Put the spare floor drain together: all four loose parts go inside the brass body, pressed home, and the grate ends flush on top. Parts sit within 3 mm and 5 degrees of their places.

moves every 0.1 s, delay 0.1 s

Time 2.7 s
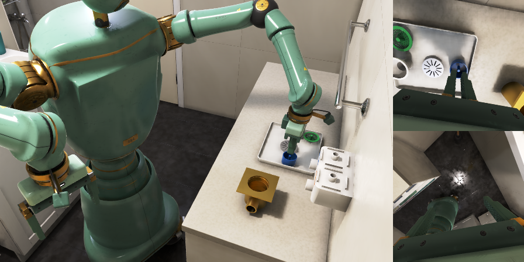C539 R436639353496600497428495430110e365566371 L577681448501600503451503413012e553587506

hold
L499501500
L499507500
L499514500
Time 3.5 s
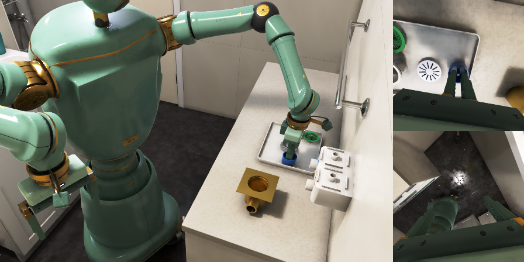C539 R436639353496600497428495430110e365566371 L577688447500600503451503413012e553592503

L500507500
hold
hold
L499499500500500500488
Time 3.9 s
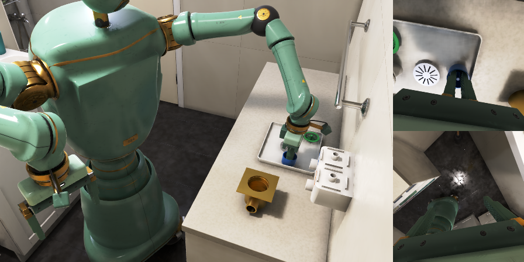C539 R436639353496600497428495430110e365566371 L577691447501600503451503413012e553593503

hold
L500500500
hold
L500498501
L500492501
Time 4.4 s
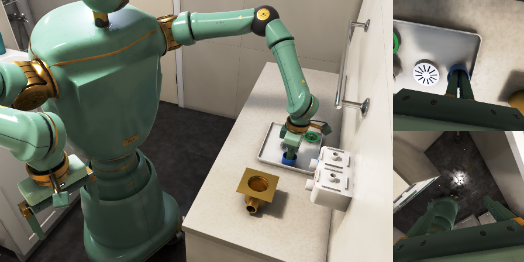C539 R436639353496600497428495430110e365566371 L577691447500600503451503413006e553593503

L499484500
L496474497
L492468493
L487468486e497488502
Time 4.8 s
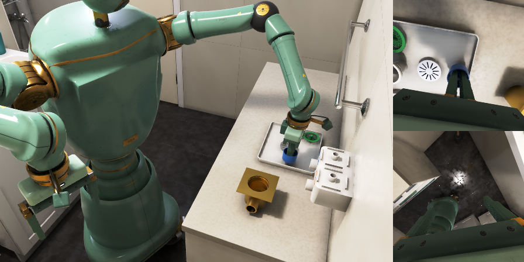C539 R436639353496600497428495430110e365566371 L576684447501600503451503413007e553589504

L484473482e497493498
L487481485e498496497
L491485489e499499498
L495493495e501502500
